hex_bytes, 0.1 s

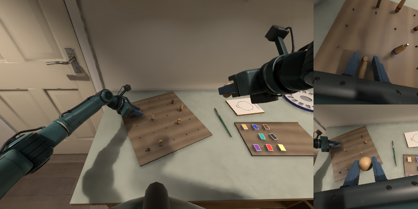R 200 224 319, -18 70 69, 97 0 26, 29. L -94 515 532, 62 71 33, 48 0 -88, 32. Base. Head 0 41. Camera 544, 0 66 75, 100 0 0

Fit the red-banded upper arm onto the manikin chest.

800800800800800800FFF7FB7F9806800800800B5C800800800800800
